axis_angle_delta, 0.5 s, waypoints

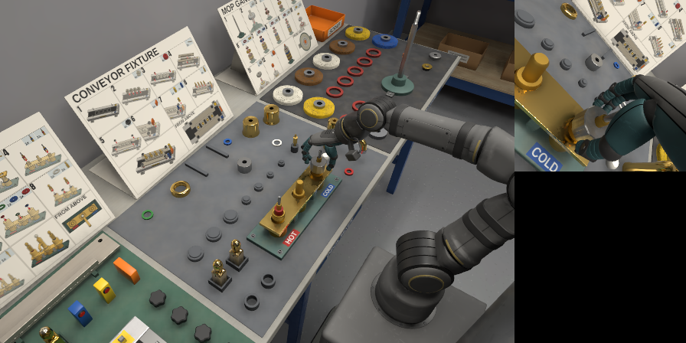R 369 -106 93, 0 0 -100, 100 5 0, 44, tips 12 11 104, 20 68 105, 5 68 105. Base. Camera 85 541 779, 41 -56 -72, -81 -59 -1

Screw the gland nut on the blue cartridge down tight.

position: 0.0 0.0 0.0; rotation: -0.43 0.31 -0.85 0.1; gripper: 1.7; thumb: 0.4 4.3 -1.5; index: -0.2 -2.4 -0.5; middle: -0.1 -2.3 -0.6
base: 0.0 0.0 0.0
